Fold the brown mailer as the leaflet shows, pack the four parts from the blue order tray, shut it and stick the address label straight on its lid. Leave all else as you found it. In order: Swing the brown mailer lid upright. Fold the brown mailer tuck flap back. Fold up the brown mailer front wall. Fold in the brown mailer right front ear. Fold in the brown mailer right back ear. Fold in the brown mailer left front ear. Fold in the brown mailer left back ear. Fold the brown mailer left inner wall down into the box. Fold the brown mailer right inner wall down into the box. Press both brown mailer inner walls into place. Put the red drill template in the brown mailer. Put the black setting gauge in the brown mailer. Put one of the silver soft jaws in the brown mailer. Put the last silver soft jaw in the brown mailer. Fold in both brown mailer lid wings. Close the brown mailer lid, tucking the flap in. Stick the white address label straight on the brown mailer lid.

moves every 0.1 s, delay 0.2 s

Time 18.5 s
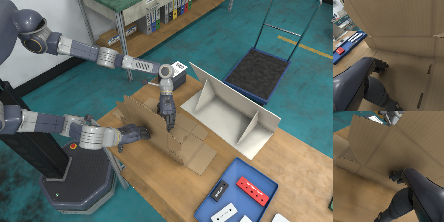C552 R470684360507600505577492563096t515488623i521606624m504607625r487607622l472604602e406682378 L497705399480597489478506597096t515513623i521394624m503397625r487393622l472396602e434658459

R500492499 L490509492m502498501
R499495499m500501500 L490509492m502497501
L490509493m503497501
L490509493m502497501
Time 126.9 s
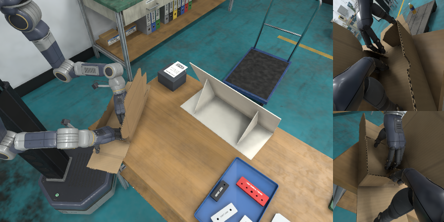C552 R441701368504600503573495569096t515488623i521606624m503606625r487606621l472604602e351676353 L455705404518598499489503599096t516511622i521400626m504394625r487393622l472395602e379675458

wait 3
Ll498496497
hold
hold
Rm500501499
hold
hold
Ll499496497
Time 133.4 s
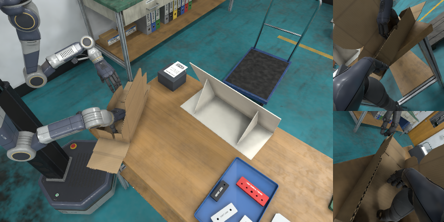C552 R451704393516599496532499595071t515504624i521589626m504590625r487590621l473592608e367676351 L429701456507599492436511576096t515512623i521398626m504394625r487393622l472395602e350674449

L516500504500513501500l500499500
L515500502500513501500r500499499
L515500500500513500500
Rt502504501 L515500498500513500500
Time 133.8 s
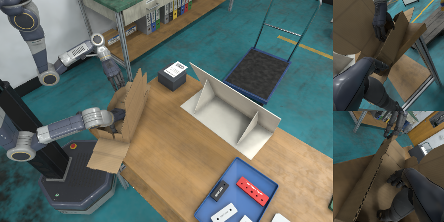C552 R451704393516599496532499595071t515504624i521589626m504590625r487590621l473592608e367676351 L436701457505599490452511587096t515512623i521398626m504394625r488394622l472396602e363676455

L516500497500514500500
L517499495500514500500
L516499494501512500500
Ri500498500 L510499496501507500500
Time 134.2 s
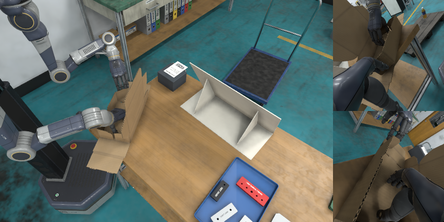C552 R451704393516599496532499595071t515504624i521589625m504590625r487590621l473592608e367676351 L443701457502599489472511595096t515513623i521398626m505394625r488393621l473397603e374676459

Lm499498500
Rt502505500
hold
L500500498500500499500
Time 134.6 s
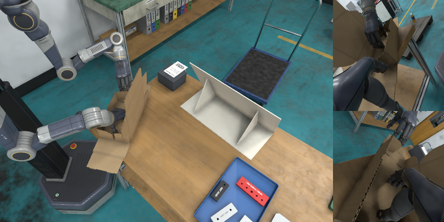C552 R451704393516599496532499595071t515503624i521589625m504590625r487590621l473592608e367676351 L446701455501599490481510598096t515513623i521398626m504394626r488393621l473397603e378675461

L505500496500505499500
L510500494500510500500m499498499
Rt502505501 L511500493500512501500
Rt502506501 L511500492500513500500
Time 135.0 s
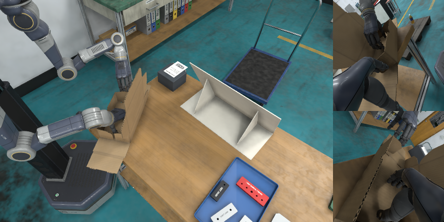C552 R451704393516599496532499595071t515504624i521590625m504590625r487590621l473592608e367676351 L448701454501599489488511599096t515513623i521398626m504394626r488393621l473397603e381675462

L510500492500512500500
L509500491500512500500
L508500489500512500500
L507500489500512500500
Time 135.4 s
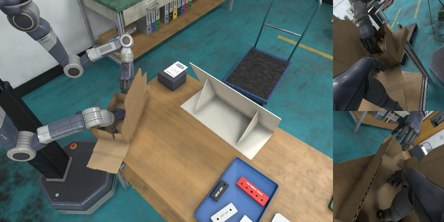C552 R451704393516599496532499595071t515504624i521589625m504590625r487590621l473592608e367676351 L452701451499599489507511599096t515513623i521398626m503394625r488393621l473397603e389672464

L507500489500512500500m500499500
L507500489500512500500
L507500489500513500500m501499500
L506499489500512499500
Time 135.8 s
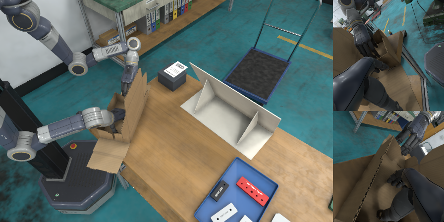C552 R451704393516599496532499595071t515504624i521589625m504590625r487590621l473592608e367676351 L456701446496599490526511596096t515513623i521398626m503393625r488393621l473397603e396669465

Rt502507501 L504499493500507499500
Ri499497501
hold
L499500499
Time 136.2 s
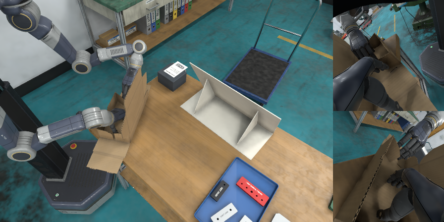C552 R451704393516599496532499595071t515504625i521589626m504590625r487590621l473592608e367676351 L457701443496599490537511592096t515513623i521398626m504393625r488393621l473397603e400667465

Rt501504500i500498500m500499500
Rt501508500i500496500m500498500 L498500498
Rt501514500i500493500m500496500 L496500497
Rt501515500i500492500 L497500501501497500500
Rt501512500i500493500 L500499507501495500500
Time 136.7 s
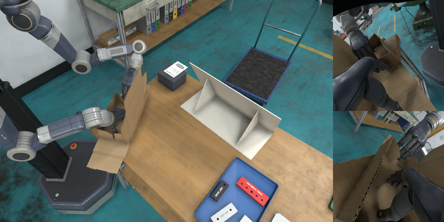C552 R451704393516599496532499595070t515504625i521589626m504589625r487590621l473592608e367676351 L457701443496599490537511592096t515513623i521398626m504393625r488393621l473397603e399668464

Rt501509500i500496500m500501500 L504498517500494500500
Rt501507500i500498500 L508497526500493500500
Rt501505500i500499500 L512498529500492500500m499500500
Rt500504500m500501500 L515498529500492500500m500501500
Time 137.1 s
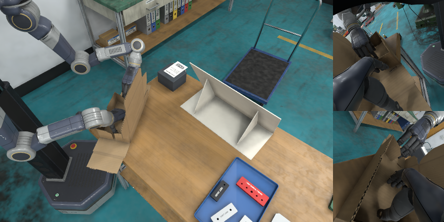C552 R451704393516599496532499595067t515505624i521588625m504587625r487590621l473592608e367676351 L458700448497599490529511595096t515513623i521398626m504393625r488393621l473397603e399668466

Rt500503500i501500500m500501500 L519498528500493500500
Ri501501500 L524498527500493500500
Rt500502500m500501500 L527498525501492500500
L529499521501492500500
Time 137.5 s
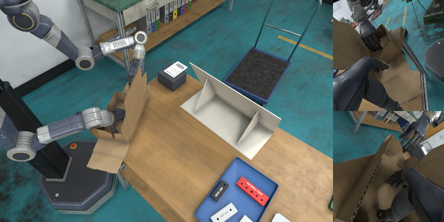C552 R451704393516599496532499595069t515504624i521587625m504588625r487590621l473592608e367676351 L466700461498599489518511598096t515513623i521398626m504394625r488393621l473397603e406663472

L532500511500492499500
Ri500502500 L535501500500493499500
L533502488501494500500
L526502478501496500500
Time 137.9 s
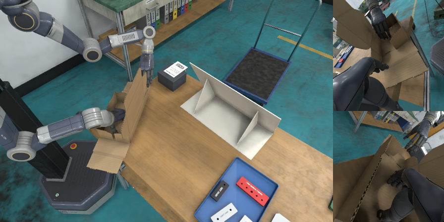C552 R451704393516599496532498595069t515504624i521587625m504588625r487590621l473592608e367676351 L480700468499599489506511599096t515513623i521398626m504394625r488393621l473397603e416653476

L512503469500500499500
L500504467500504499500
L496503479500504499500
L498500493
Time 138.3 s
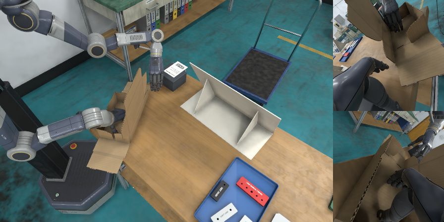C552 R451704393516599496532498595069t515504624i521587625m504588625r487590621l473592608e367676351 L488701457499599489503511599096t515513623i521398626m504394625r488393621l473397603e420651471

hold
hold
Rt501501500 L494500502501499500500
Rm500501500 L488501505501498500500
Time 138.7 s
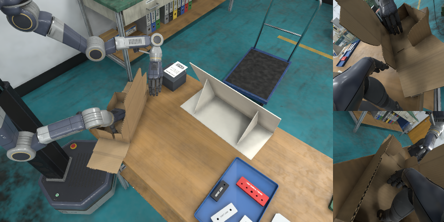C552 R451704393516599496532499595069t514504624i520587625m504588625r487590621l473592608e367676351 L487701454499599489506511599096t515513623i521398626m504394625r488393621l473397603e420652470

Rt501501501 L485501506501497501500
L485500505501497501500
L485500502501496500500
L485500500501496500500i500495498
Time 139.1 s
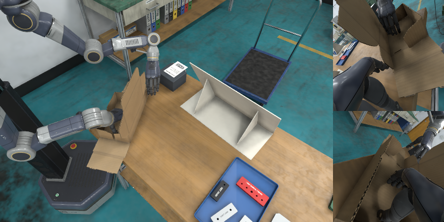C552 R451704393516599496532499595070t515504624i520587625m504589625r487590621l473592608e367676351 L482702456499600491502509600096t515513623i521398625m504394625r488393621l473397603e414657470

L484499498501496500500i500494498
L485499497501496500500i501493497
L491500498501497500500i501493497
L497500499i501495498
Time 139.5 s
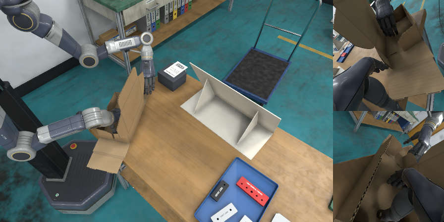C552 R451704393516599496532499595070t515504624i520587625m504589625r487590621l473592608e367676351 L476701456500600492496508600096t515513623i520396625m504394625r488393621l473397603e406664468

hold
hold
L493498494500497501500
L485497489501495501500i501496498
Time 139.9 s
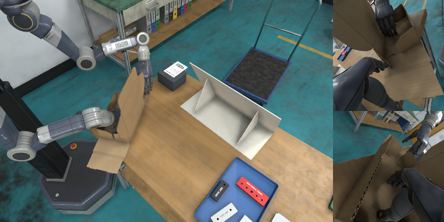C552 R451704393516599496532499595070t515504624i520587625m504589625r487590621l473592608e367676351 L474701456500600493494507600096t515513623i521394624m504394625r488393621l473397603e405664468

L482498486501494500500
L484498486501495500500i502496498
L486499485501496500500
L488500483500497500500i502494498
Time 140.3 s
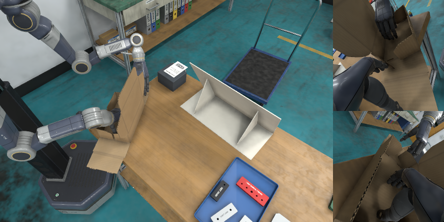C552 R451704393516599496532499595070t514504624i520587625m504589625r487590621l473592608e367676351 L468700452500600494485506599096t515512623i521395625m504394625r488393621l473397603e397669464

L489500482500497500500
L490500482500496500500
L491500481500495500500
L492501482500495501500i500499499
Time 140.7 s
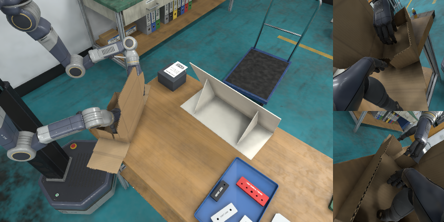C552 R451704393516599496532499595070t515504624i520587625m504589625r487590621l473592608e367676351 L463700444501600495480505598096t515512623i522391623m504394625r488393621l473397603e390672461

L495501489i499502501
L499500496i499504501m500498500
hold
Li499502501
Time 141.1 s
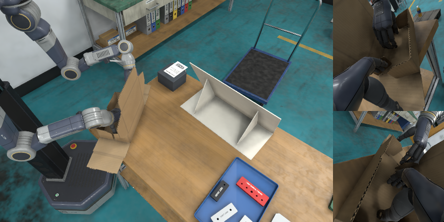C552 R451704393516599496532499595070t515504624i520587625m504589625r487590621l473592608e367676351 L460701440500600495475505597096t515512623i522392623m504395625r488393621l473397603e386673460

Lm500498499
Lm500497499
hold
hold
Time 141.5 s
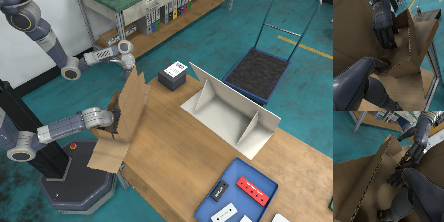C552 R451704393516599496532499595070t515504624i520587625m504589625r487590621l473592608e367676351 L460701440500600495475505597096t515513623i521394624m504395625r488393621l473397603e386673460

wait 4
Lm501497500
hold
hold
hold
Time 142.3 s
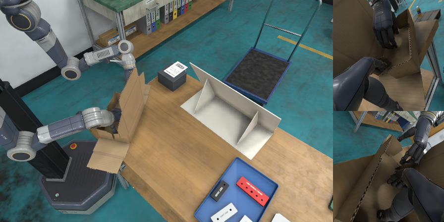C552 R451704393516599496532499595070t515504624i520587625m504589625r487590621l473592608e367676351 L460701440500600495475505597096t515513623i521394624m504393625r488393621l473397603e386673460

Lm500499499
hold
hold
Lm500499500
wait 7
L506499512500503500500
L511499523500506500500
L510498525500507499500
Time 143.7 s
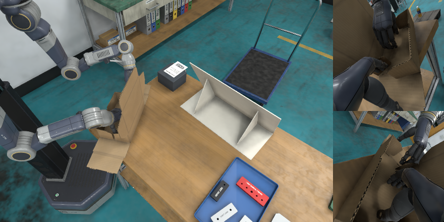C552 R451704393516599496532499595069t514504624i520587625m504589625r487590621l473592608e367676351 L461701442500600495477505597096t515513623i521394624m504393625r488393621l473397603e388673460

L503499521500508500500m500501500
L496499517499511500500
L492499514499514500500
L493500509499515500500
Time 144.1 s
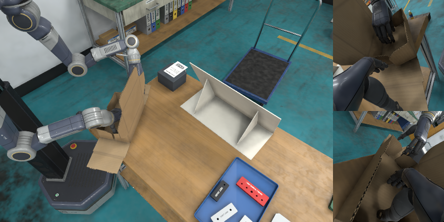C552 R451704393516599496532499595070t515504624i520587625m504589625r487590621l473592608e367676351 L463700451500600493491507599096t515513623i521394624m504393625r488393621l473397603e394670464

L494500504499515500500
L491501497499515500500
L489501492499515500500
L490500490499512501500
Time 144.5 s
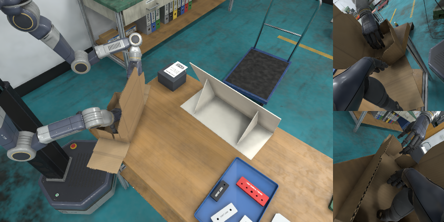C552 R451704393516599496532499595070t515504624i520587625m504589625r487590621l473592608e367676351 L460700453499600492514508599096t515513623i521394624m504393625r488393621l473397603e397669466

L493499489499509501500e500499503
L496500485499507500500
L498501483499506500500
L499500481499507500500
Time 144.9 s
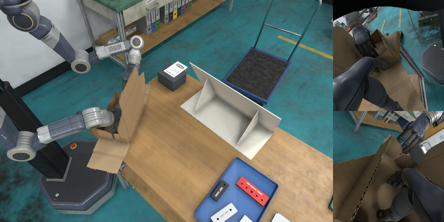C552 R451704393516599496532499595070t515504624i520587625m504589625r487590621l473592608e367676351 L457700448497600491529510595096t515513623i521394624m504394625r488393621l473397603e398668467

L500500481500506500500
L500500488500503501500m499499500l499498499
L500500495
hold
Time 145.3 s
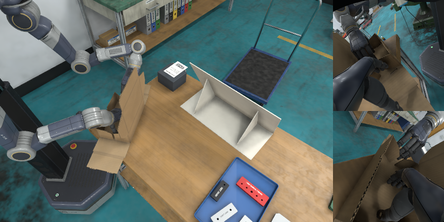C552 R451704393516599496532499595070t515504624i520587625m504589625r487590621l473592608e367676351 L456701442495599490536511593096t515513623i521396625m504394625r488393621l473397603e399668465

Li501498499l499498499
L500499501i501497499
L501499512500497499500
L501499524500493499500i501495498
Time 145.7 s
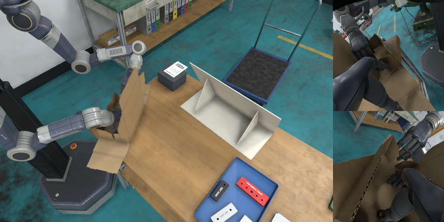C552 R451704393516599496532499595070t515504624i520587625m504589625r487590621l473592608e367676351 L456700442495599490536511592096t515513623i521397625m503393625r488393621l472395602e399668465

L498499527500491500500m501500500
L495500525500491500500i499500500l500501500e490503510
L490500522498489499500i500499500
L486500520495487499500
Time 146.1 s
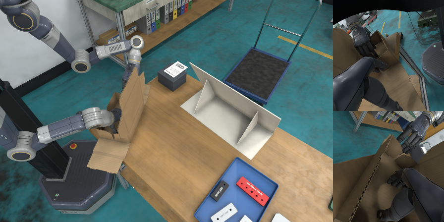C552 R451704393516599496532499595070t515504624i520587625m504589625r487590621l473592608e367676351 L456700453497599489525511596096t515513623i521395625m504393625r488393621l471395602e396669469

L481500517494487500500l501502501e475509502
L477501515494486500500
L474501513493486500500e469509495
L472502512493486500500
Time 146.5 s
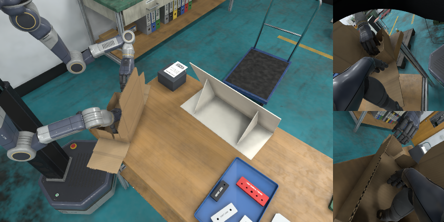C552 R451704393516599496532499595070t515504624i520587625m504589625r487590621l473592608e367676351 L448700461501598481505519598096t515512623i521394624m504393625r488393621l472397603e386673469

L473502511493486500500e470507489
L474503509493486500500
L477504507494485500500
L480504507494486499500
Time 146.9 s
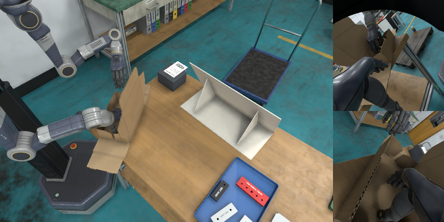C552 R451704393516599496532499595070t514504624i520587625m504589625r487590621l473592608e367676351 L437701466507595471483530594096t515512623i521394624m504393625r488393621l473398603e373676464

L486505508492487498500
L492507508491488498500
L495511507490490496500
L495516506489491494500
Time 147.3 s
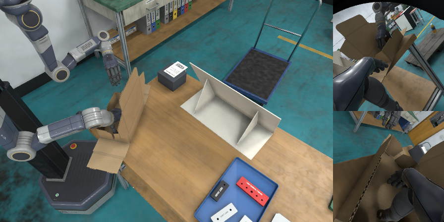C552 R451704393516599496532499595070t514504624i520587625m504589625r487590621l473592608e367676351 L431703469517591462466542584096t515512623i521394624m504393625r488393621l473398603e367676458

L496522506489491494500
L497526505489491494500
L497528504489491493500
L497529504490491493500
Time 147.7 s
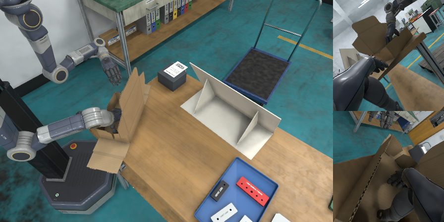C552 R451704393516599496532499595070t514504624i520587625m504589625r487590621l473592608e367676351 L429712471531581449459559570096t515512623i521394624m504393625r488393621l473398603e366676456

L500527501490491493500
L504526497490491493500
L516527488491491493500
L527525478492492493500
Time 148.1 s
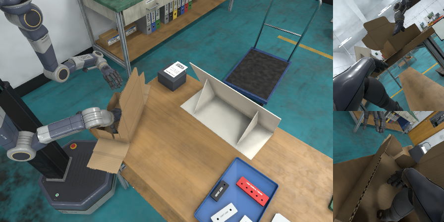C552 R451704393516599496532499595070t514504624i520587625m504589625r487590621l473592608e367676351 L430724472546567442458574552096t515512623i521394624m504393625r488393621l473398603e367676458

L531517477495495493500
L531508481498497494500
L532501487501498495500
L529498491503499495500
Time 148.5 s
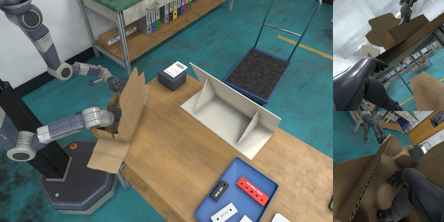C552 R451704393516599496532499595070t514504624i520587625m504589625r487590621l473592608e367676351 L443731463558556441462583542096t515512623i521394624m504393625r488393621l473398603e371676462

L518498495
hold
hold
hold
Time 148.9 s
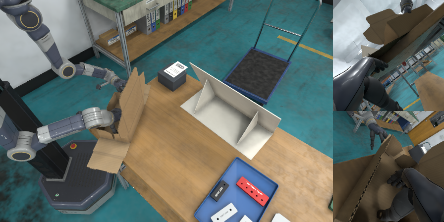C552 R451704393516599496532499595070t514504624i520587625m504589625r487590621l473592608e367676351 L452731460561555443465583543096t515512623i521394624m504393625r488393621l473398603e374676464

L500499499
L500498499500501500500
L500492499501502501500
L500484500501503501500
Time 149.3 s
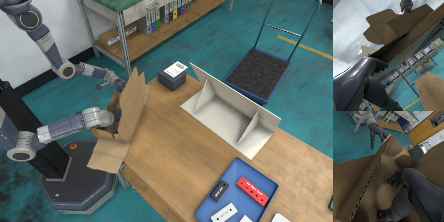C552 R451704393516599496532499595070t514504624i520587625m504589625r487591621l473592608e367676351 L452731460560555442465583543096t515512623i521394624m504393625r488393621l473398603e374676464

L499481499501505501500
L500480500501505501500
L501480500502506501500
L502480501502507502500m499500500
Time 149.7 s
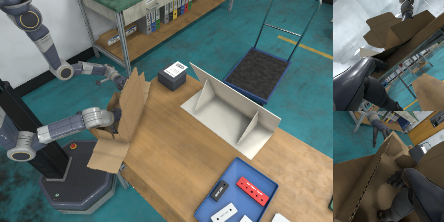C552 R451704393516599496532499595070t514504624i520587625m504589625r487590621l473592608e367676351 L451723460556557440467582547096t515512623i521394624m504394626r488393621l473398603e371676461

L503479501502509502500
L505480500502511501500m499499499e506498512
L506481499502511501500
L505482499503511502500
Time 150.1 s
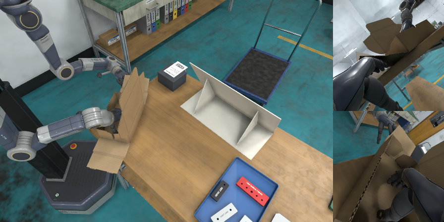C552 R451704393516599496532499595070t514504624i520587625m504589625r487590621l473592608e367676351 L452714460546561435472579554096t515513623i521394624m504395626r488393621l473398603e373676464

L504481498503511502500
L503482498503511501500
L503483496504511501500m501499500
L504483494505511501500i500499500
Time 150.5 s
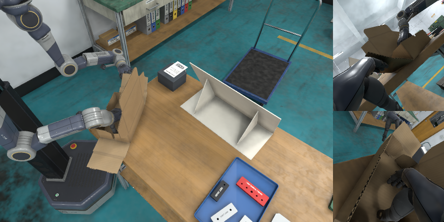C552 R451704393516599496532499595070t514504624i520587625m504589625r487590621l473592608e367676351 L454707460533565431480576562096t515513623i521395625m503394625r488393621l473398603e378674469

L504484493505511501500i500498499
L503485492505510502500
L504485492505510502500i500496498
L504486492504510501500i500494498
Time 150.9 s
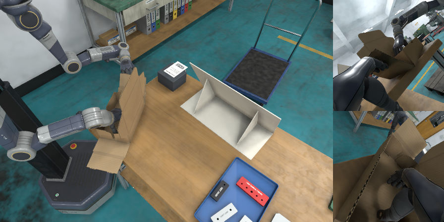C552 R451704393516599496532499595070t514503624i520587625m504589625r487590621l473592608e367676351 L455700457520571433489570570096t515513623i521398626m504394625r488393621l473398603e382673472

L502492495502506500500i500492497
L500497497501502500500i500492497
Li500493497
hold
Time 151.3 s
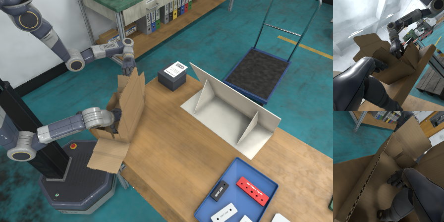C552 R451704393516599496532499595070t514503624i520587625m504589625r487590621l473592608e367676351 L456697455513574434495567574096t515513623i521396625m504393625r488393621l473398603e386672474

L500500499
hold
L501498497501502500500
L502495492502504500500i501494497
L503493488503506500500
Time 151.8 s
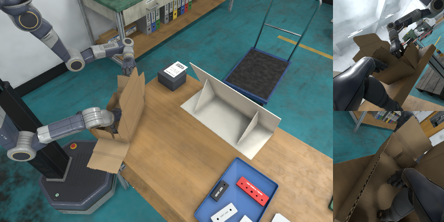C552 R451704393516599496532499595070t514503624i520587625m504589625r487590621l473592608e367676351 L456696455513574434496567574096t515513623i521395624m504393625r488393621l473398603e386671474

L503492488504507500500i501493497
L503493491503505501500
hold
L499499498500501500500
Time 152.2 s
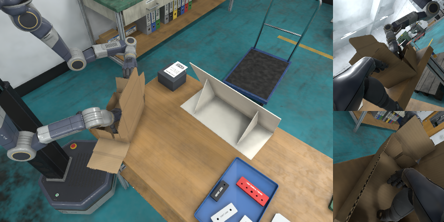C552 R451704393516599496532499595070t514503624i520587625m504589625r487590621l473592608e367676351 L457694451507577437502563578096t515513623i521394624m504393625r488393621l473398603e389670475

L499500499
hold
L500498497501501500500i500496498
L501494493503504500500
